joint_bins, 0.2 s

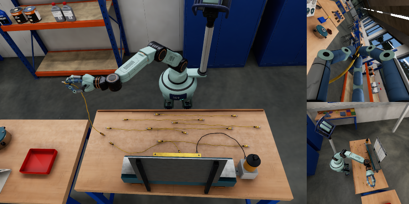R joints 37 30 56 92 -53 -27, 463 -592 556, -1 -100 1, -86 1 50, 10, tips 0 -13 146, 9 5 145, -12 8 146. Torso joints 280. Base. Camera 1204 -18 1310, -62 -11 -78, -6 99 -10

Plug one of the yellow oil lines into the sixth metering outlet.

129 131 114 135 128 116 0 128 128 128 128 128 128 128 128 128 128 128 128 128
